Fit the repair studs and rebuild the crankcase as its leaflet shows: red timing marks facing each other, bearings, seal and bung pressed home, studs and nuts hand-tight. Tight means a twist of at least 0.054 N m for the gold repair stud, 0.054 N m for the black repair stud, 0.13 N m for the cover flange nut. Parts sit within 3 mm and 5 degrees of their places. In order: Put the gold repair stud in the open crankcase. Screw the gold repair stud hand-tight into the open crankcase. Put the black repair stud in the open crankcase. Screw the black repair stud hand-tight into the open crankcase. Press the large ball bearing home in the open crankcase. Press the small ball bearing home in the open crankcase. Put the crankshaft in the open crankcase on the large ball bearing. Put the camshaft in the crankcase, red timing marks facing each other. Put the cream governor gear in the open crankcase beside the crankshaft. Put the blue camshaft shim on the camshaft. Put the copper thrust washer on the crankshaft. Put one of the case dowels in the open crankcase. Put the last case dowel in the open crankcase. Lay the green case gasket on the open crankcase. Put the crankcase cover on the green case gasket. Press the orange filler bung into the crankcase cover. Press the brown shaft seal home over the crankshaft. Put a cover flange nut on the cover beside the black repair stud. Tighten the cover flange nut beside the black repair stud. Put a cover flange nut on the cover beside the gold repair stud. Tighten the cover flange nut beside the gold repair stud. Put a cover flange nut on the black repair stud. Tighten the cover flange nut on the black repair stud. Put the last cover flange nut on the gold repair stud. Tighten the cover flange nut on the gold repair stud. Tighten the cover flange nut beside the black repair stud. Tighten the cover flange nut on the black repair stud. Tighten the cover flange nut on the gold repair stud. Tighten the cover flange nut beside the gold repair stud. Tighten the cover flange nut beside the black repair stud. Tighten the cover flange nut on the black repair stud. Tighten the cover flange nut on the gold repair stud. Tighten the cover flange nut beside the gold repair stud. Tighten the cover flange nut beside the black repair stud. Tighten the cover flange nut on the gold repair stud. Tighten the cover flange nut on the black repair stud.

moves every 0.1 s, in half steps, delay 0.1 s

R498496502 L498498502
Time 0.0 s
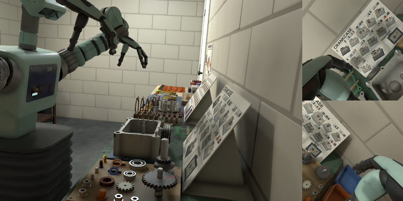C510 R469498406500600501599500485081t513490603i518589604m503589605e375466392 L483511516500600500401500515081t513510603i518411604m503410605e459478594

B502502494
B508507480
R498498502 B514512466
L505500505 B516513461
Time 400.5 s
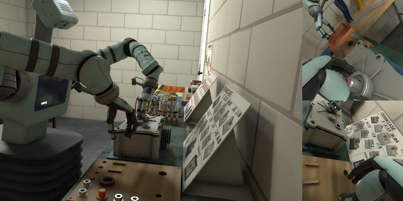C510 R485554426500600500578500562030t513518604i517560605m503561605e402497379 L496560506498600496512504599044t513490605i521433605m504433605e472494593

L498502500e508516499
L498500500t502468491i497519496m501517495
Lt503468490i498516497
L496500502
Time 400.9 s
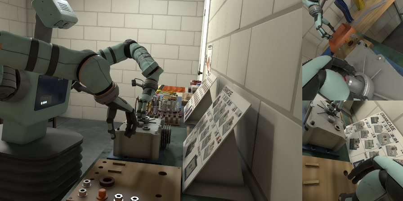C510 R485554426500600500578500562030t513518604i517560605m503561605e403496379 L496561505498600494512506599038t513487605i520437605m503435603e473496594

hold
Lt503467490m501516497
L494496500i497517496
L494490500504502500500
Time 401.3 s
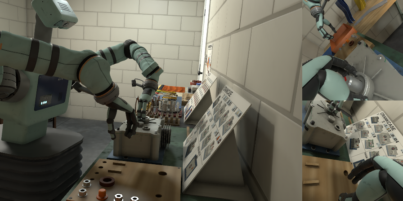C510 R485554426500600500578500562030t513518604i517560605m503561605e403496379 L497561506498600493511507599037t513487605i522437606m504436604e473496594

L492480503504502496500t503466489m501517496
L492474503i497518495
L492472503502502496500t503466489m501514496
L494486498504500496500t502478492i498510498m501509498
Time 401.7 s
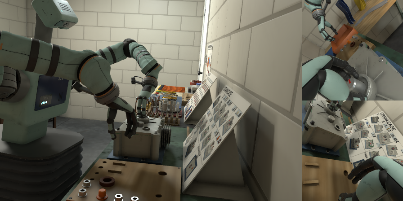C510 R485554426500600500578500562030t513518604i517560605m503561605e403496379 L496557506500600493512507599012t513472602i520448603m504448602e471495595

L496480498i498509498
L496484500502500498500
L498490500t502479491i499510497m499514494
Lt502479490
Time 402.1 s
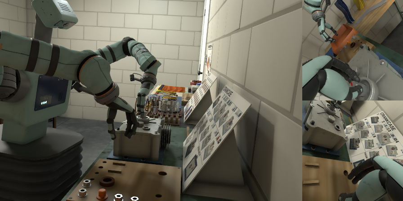C510 R485554426500600500578500562030t513518604i517560605m503561605e403496379 L496555506502600495512505599007t514469602i519452604m506446605e471493595

Lt502478490i499511497m499516494
hold
hold
L498494500
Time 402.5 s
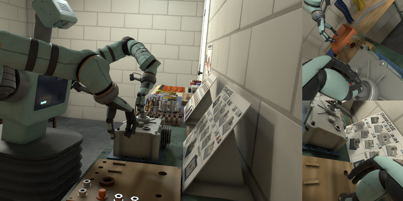C510 R485554426500600500578500562030t513518604i517560605m503561605e403496379 L495555506502600495512505599003t516467603i519457603m505447605e471493595

Lt501477489i498507497m499517493
Lm499515493
Lt500489494i498509496
Lt501494497
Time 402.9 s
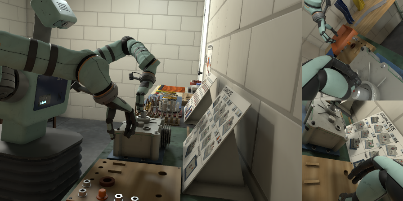C510 R485554425500600501579500562030t513518604i517560605m503561605e403496379 L495554505502600495512505599000t514452596i519458603m506454603e471492595

Li499505498m499509496
Lt501498500
L503506510
Lt500506504i500497502m499505498
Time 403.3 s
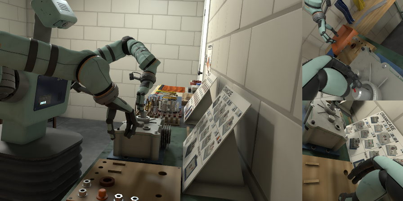C510 R485554425500600501578500562030t513518604i517560605m503561605e403496379 L495554505502600494513505599000t514447594i518464601m506455603e471492595

Lt499528510i503482505m500488502
Lt498542511i501463505m500471503
Lt499546508i501463504m501467502
Lt500551506i500473501m499476500
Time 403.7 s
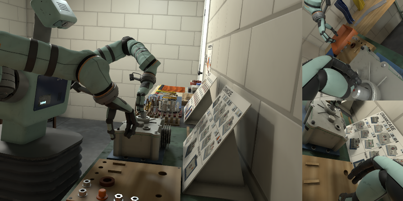C510 R485554426500600501578500562030t513518604i517560605m503561605e403496379 L495554505502600494512505599000t514454597i521450605m506446605e471493595

Lt498551503i499487499
Lt495553497
Lt499514498
Lt499496500
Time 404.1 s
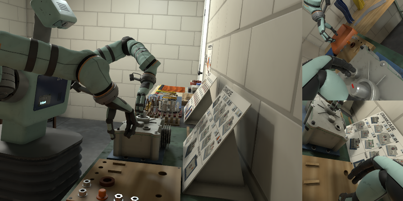C510 R485554426500600500578500562030t513518604i517560605m503561605e403496379 L496555506502600495512505599071t514506604i520422606m505422605e471493595

Lt500488503
Lt499491502
hold
hold
